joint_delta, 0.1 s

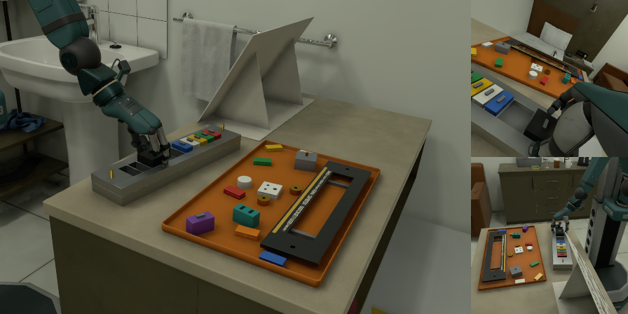R joints 78 20 133 -14 27, 188 -461 56, 29 -5 -96, -15 -99 1, 37, tips 15 10 124, 15 80 125, 6 44 73. Torso joints 559. Base. Camera -516 -1007 475, 81 41 -43, 47 -88 6

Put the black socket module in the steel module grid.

R498485501513501499t500502500i500500500m500500501 B500500500
